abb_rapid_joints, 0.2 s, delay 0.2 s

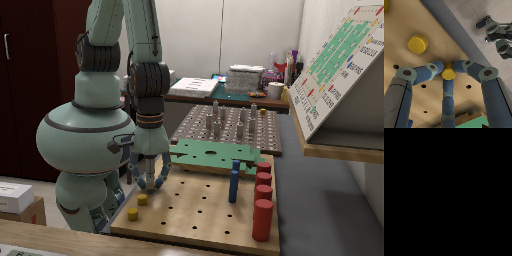R joints 51 33 116 7 29 -165, 275 -349 916, 0 0 -100, -31 95 0, 19, tips 0 -16 147, 15 9 147, -16 10 147. Torso joints 320. Base. Camera 500 -1054 1311, -17 93 -32, 98 19 3
MoveAbsJ [51.1,32.8,115.7,6.6,29.1,-165.0], vmax, fine, tool0;
g_MoveTo 19.2;
Set_thumb [0.0,-16.2,147.2];
Set_index [15.3,8.8,147.4];
Set_middle [-16.3,9.5,147.0];
Set_torso [320.2];
Set_base [0.0,0.0,0.0];

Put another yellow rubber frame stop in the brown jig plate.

g_MoveTo 17.1;
Set_thumb [0.0,13.3,127.3];
Set_index [-20.7,-11.9,116.7];
Set_middle [19.3,-11.0,117.3];
